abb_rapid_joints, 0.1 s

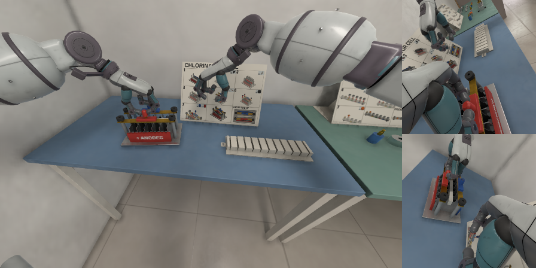R joints 132 17 -85 82 110 -64 -25, 753 184 173, 0 0 -100, 3 100 0, 20, tips 25 31 134, 26 87 135, 9 54 93. L joints 133 88 -87 114 112 -66 -30, 606 414 139, 0 0 -100, -58 82 0, 5, tips 25 -39 133, 27 -73 135, 9 -55 78. Torso joints 293. Camera 253 31 431, 71 28 -65, 37 -93 0
T_ROB_R: MoveAbsJ [131.7,16.9,-84.8,82.3,109.7,-63.9,-24.7], vmax, fine, tool0;
T_ROB_R: g_MoveTo 19.7;
T_ROB_R: Set_thumb [24.6,30.5,133.7];
T_ROB_R: Set_index [25.5,86.7,134.7];
T_ROB_R: Set_middle [8.6,54.5,92.9];
T_ROB_L: MoveAbsJ [133.1,87.6,-87.5,114.4,112.2,-66.3,-30.0], vmax, fine, tool0;
T_ROB_L: g_MoveTo 5.2;
T_ROB_L: Set_thumb [24.8,-38.6,133.4];
T_ROB_L: Set_index [27.1,-72.9,134.9];
T_ROB_L: Set_middle [8.8,-55.5,78.3];
Set_torso [292.9];

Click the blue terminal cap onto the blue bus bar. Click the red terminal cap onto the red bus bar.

T_ROB_R: Set_thumb [24.6,30.6,133.7];
T_ROB_R: Set_index [25.6,86.4,134.7];
T_ROB_R: Set_middle [8.6,54.5,93.0];
T_ROB_L: MoveAbsJ [133.0,87.6,-87.6,114.5,112.1,-66.0,-30.1], vmax, fine, tool0;
T_ROB_L: g_MoveTo 0.0;
T_ROB_L: Set_thumb [25.9,-48.1,130.1];
T_ROB_L: Set_index [28.9,-62.9,130.1];
T_ROB_L: Set_middle [8.9,-54.7,79.1];
